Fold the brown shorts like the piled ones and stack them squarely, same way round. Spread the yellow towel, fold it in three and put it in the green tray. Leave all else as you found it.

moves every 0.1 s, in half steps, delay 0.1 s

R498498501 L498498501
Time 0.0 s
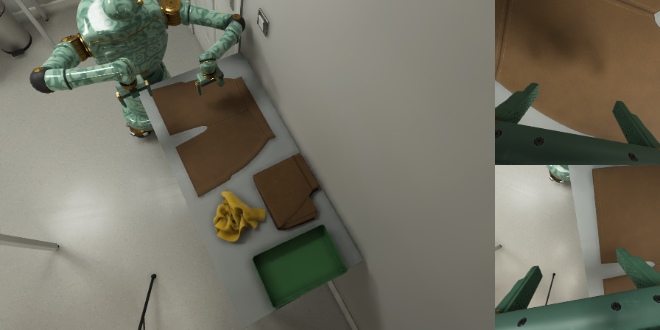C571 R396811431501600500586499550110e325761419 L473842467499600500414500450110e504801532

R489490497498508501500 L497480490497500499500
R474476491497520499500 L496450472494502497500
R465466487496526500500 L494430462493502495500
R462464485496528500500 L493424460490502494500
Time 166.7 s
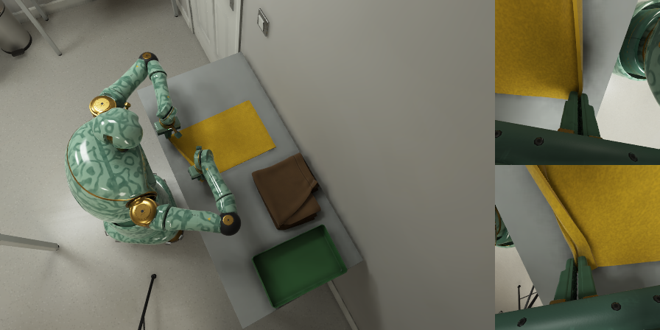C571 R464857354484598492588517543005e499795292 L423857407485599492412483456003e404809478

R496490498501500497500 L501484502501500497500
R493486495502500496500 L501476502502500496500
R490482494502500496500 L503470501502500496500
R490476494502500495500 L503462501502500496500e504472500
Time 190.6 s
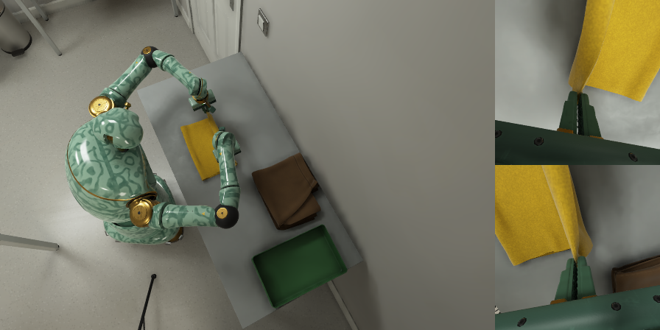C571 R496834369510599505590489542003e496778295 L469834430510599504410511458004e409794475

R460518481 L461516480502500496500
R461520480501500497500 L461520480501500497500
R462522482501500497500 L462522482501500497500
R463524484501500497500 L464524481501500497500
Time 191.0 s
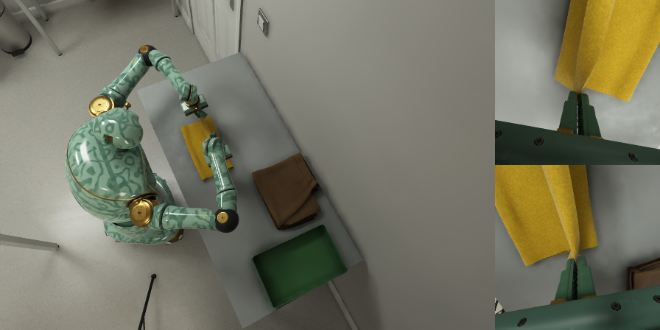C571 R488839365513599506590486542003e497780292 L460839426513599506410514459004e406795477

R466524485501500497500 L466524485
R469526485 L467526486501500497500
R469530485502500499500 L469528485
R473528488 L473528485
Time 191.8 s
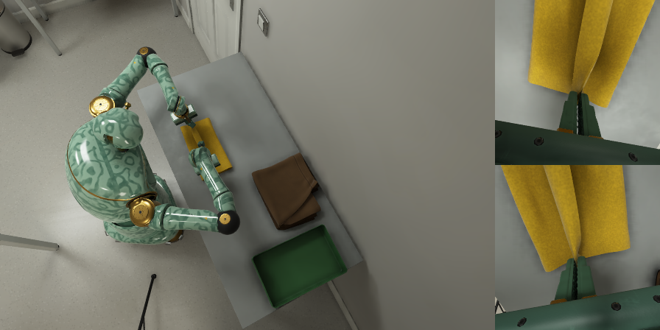C571 R478850361516599507589483541003e498786291 L450850421516599507411517458004e403801479

L497500499
hold
hold
R497500499502500499500 L497500499502500499500
R496502498501500497500 L496502498
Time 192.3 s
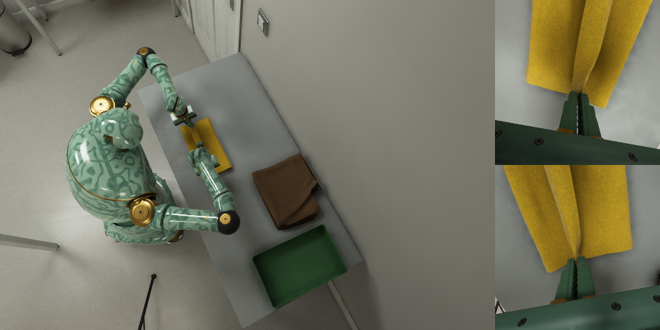C571 R477850361516599507589483541003e498786291 L450850421516598507411517458004e403801479

R495504496501500497500 L495502496501500497500e498510501
R494504497502500496500 L494504497502500496500
R492504498503500494500 L491506496502500495500
R491506496 L491506496502500495500
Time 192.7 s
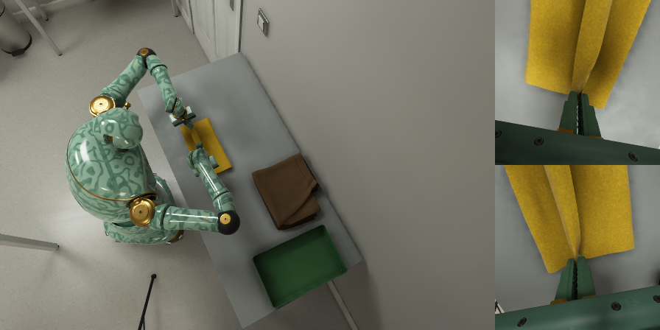C571 R476851360518598509589480541003e498786291 L449851420518598508411520459004e403803479

R491506496502500496500 L491506496502500496500
R491504496502500496500 L493506495502500496500
R494502497502500496500 L494504497
R496502498501500497511 L495502498501500497510
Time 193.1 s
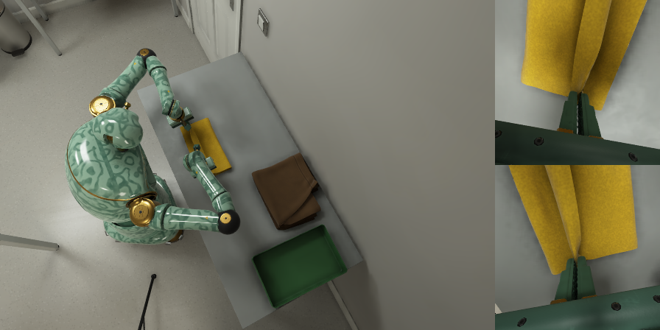C571 R475852359521597510588477540003e498787292 L447853419521597510412523459004e403804479

R494500497 L494498497
R491498496499500498513 L491496496500500500520
R488496495 L488496495
R488496495500500500510 L487496493500500500530
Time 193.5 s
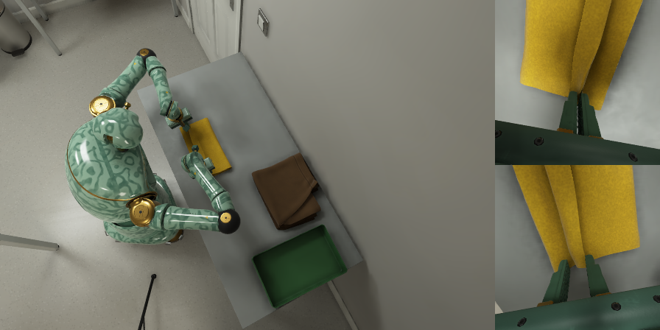C571 R473852359522597510588476540024e498786293 L446852419522597510412524459009e402803479

R488496495 L488496495
R490496494500500500510 L490496494500500500510
R488496495 L488496495
R488496495 L490496494
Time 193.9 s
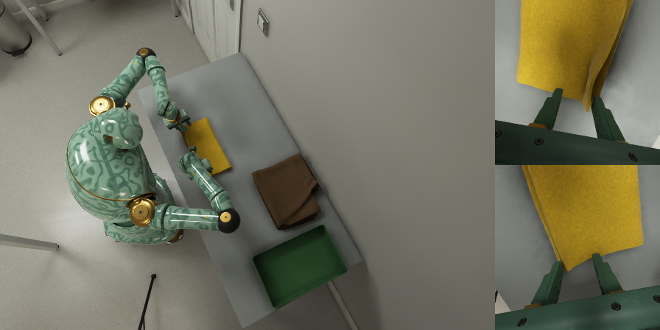C571 R471852358522597510588475540044e498786293 L443852418522597510412524459044e402802479

L494498497
hold
hold
hold
hold
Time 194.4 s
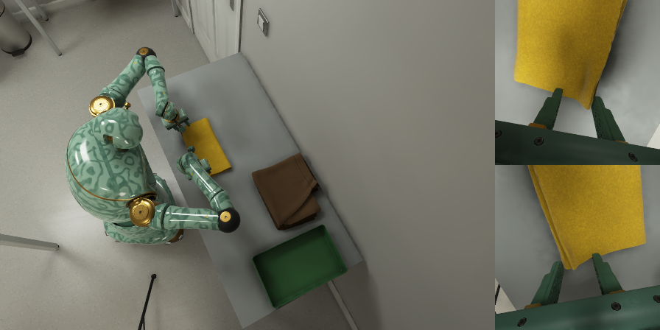C571 R470851357522597510588476540044e498786293 L442852417522597510412524459044e403802479

R498494501500500504500 L501494497501500502500
R498488501501500506504 L502488495501500506504
R499482503500498509500 L502482492500500509500
R498480505500498512503 L506480490500500512500
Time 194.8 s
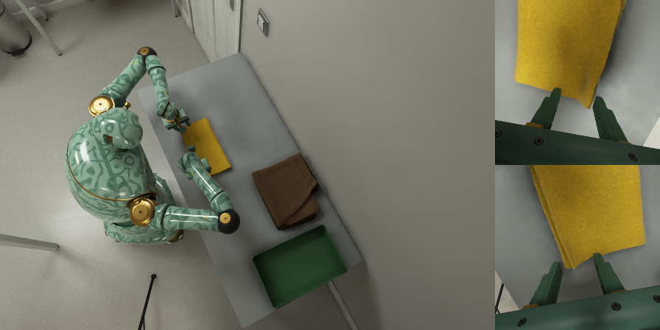C571 R470849358518598510589479541048e498786291 L443849416518598510411521459048e405799478

R499484510501500513500 L509484488500498516500
R500492512501500518500 L512490484501498518500
R502496512502498520500 L515496482503500517500
R503500514503498517500 L520502482503500517503
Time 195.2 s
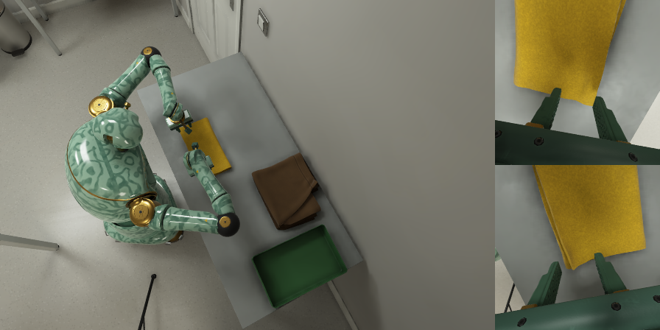C571 R470847360505599511590491542050e498787289 L445847413505599511410510458048e412794473

R505504513503500514500 L518504483502500515500
R504506511502500512500 L517506486500500512500
R502506508501500511500 L515506489500500509500
R502504508501500506500 L509504492501500506500
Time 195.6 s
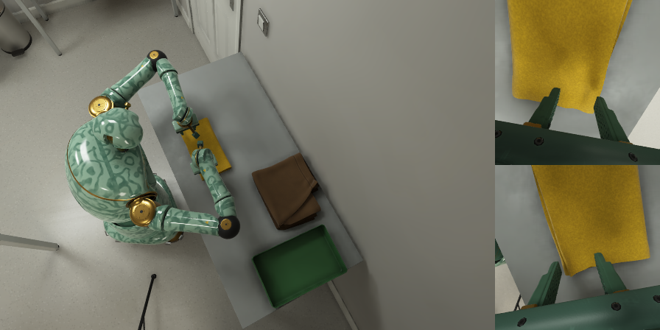C571 R471848362496599512591498542050e498790288 L449848410496599512409502458051e417793469

L504502495
R498500501
R497500499500500500500
hold
